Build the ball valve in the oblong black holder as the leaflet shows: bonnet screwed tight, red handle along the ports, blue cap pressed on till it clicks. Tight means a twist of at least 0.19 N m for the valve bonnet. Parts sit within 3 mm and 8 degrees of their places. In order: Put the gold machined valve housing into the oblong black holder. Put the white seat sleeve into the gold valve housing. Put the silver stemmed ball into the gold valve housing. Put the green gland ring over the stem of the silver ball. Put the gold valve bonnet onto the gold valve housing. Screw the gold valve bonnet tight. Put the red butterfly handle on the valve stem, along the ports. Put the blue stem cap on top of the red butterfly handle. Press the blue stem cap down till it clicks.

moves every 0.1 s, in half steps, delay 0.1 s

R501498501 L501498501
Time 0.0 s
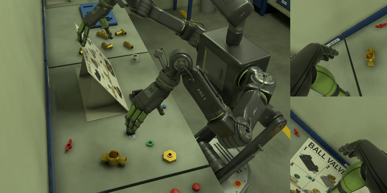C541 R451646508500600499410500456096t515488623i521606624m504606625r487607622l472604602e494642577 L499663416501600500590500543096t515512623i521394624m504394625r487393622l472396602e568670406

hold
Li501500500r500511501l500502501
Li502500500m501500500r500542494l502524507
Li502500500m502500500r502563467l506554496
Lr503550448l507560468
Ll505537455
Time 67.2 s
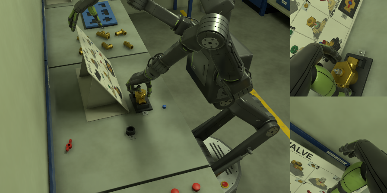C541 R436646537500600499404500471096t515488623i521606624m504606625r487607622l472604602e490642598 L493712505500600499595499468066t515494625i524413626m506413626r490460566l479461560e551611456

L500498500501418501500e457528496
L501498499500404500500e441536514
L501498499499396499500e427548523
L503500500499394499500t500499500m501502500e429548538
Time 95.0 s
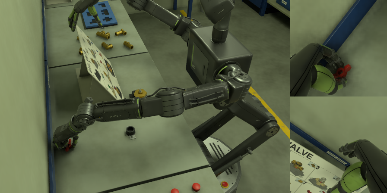C541 R436646537500600499404500471096t515488623i521606624m504606625r487607622l472604602e490642598 L421725440501600499600499491017t515467623i524434625m506434625r490460563l479461557e520667437

Lt500496499r500500497
Lt500496499l500500498
Lt500494498r500500497l500500498
Ll500500498
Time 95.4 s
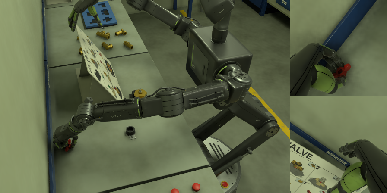C541 R436646537500600499404500472096t515488623i521606624m504606625r487607622l472604602e490642598 L421725440501600499600499491016t516467623i524435625m506436624r490460560l479461554e520667437

Lm500503499r500499498l500499498
Li499504499
Lt501493498r499499499l500499499
Lr499499499l500499499
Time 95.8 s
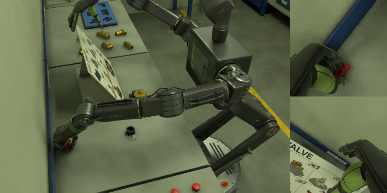C541 R436646537500600499404500472096t515488623i521606624m504606625r487607622l472604602e490642598 L421725440501600499600499491015t515466623i524435625m506436624r491459558l479460552e520667437

hold
hold
L513478504r500499499l500499499
L527460509500498500500
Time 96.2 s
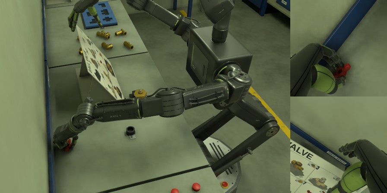C541 R436646537500600499404500472096t515488623i521606624m504606625r487607622l472604602e490642598 L422725440501600499600499490015t516466623i524435625m506436624r490459557l478459552e521665436

L549458515500494500500e539448460
L570468524500492500500e552452447
L586470531500492500500e561458442
L601468538501492499500e569460444
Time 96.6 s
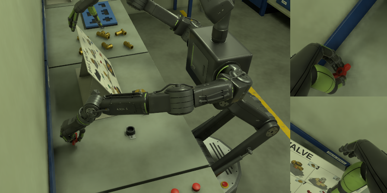C541 R436646537500600499404500472096t515488623i521606624m504606625r487607622l472604602e490642598 L433717444500600499600500495015t516466623i524435625m506436624r490458556l478458551e532653425

L614466545501490499500e572456452
L618468549500488500500e571466459
L614470556500486500500e558476469
L606466568500486497500e542468490
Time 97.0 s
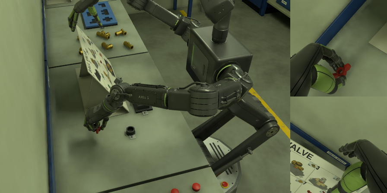C541 R436646537500600499404500472096t515488623i521606624m504606625r487607622l472604602e490642598 L458711454499600499600501503015t516466623i524435625m506436624r490458556l478458551e548645415

L595464583500488497500e523458510
L584466594500488497500e504452528
L572466605500488497500e486448547
L562466612500488497500e474444566
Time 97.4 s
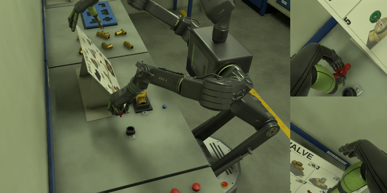C541 R436646537500600499404500471096t515488623i521606624m504606625r487607622l472604602e490642598 L478703472499600500599501513015t516466623i524435625m506436624r490458556l478458551e550635421

L557468615500488497500e468444579
L554472613500488497500e469448586
L549484600500490500500e472458583
L538504574500492500500e474476569
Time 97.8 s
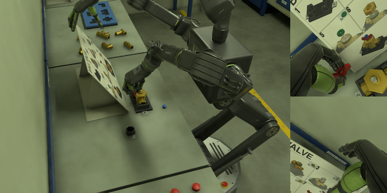C541 R436646537500600499404500472096t515488623i521606624m504606625r487607622l472604602e490642597 L490697497500600499598500522015t516466623i524435625m506436624r490458556l478458551e544624439

L526516546501494499500e478490548
L512512519
L503502503
hold
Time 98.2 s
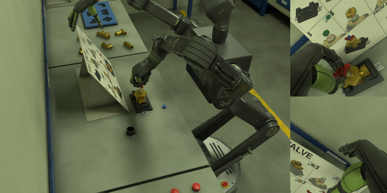C541 R436646537500600499404500472096t515488623i521606624m504606625r487607622l472604602e490642597 L494700506501600499597500525015t516466623i524435625m506436624r490458556l478458551e541622445

hold
hold
hold
L501498499
hold
